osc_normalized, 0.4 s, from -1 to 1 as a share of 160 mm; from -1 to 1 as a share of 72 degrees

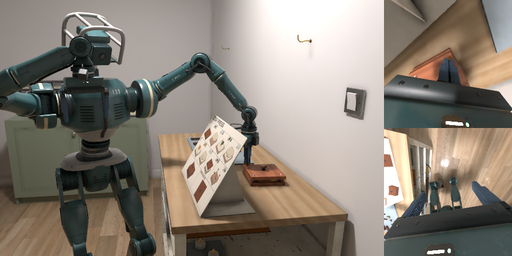R 397 -125 334, 0 0 -100, 0 -100 0, 110. L 411 544 70, 0 0 -100, -33 94 0, 2. Base. Camera 1360 -336 516, -83 51 -23, 53 85 0

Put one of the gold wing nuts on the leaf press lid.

[0.000, 0.000, 0.000, 0.000, 0.000, 0.000, -1.00, -0.004, -0.001, -0.009, 0.001, -0.002, -0.427, 1.00, 0.000, 0.000, 0.000]
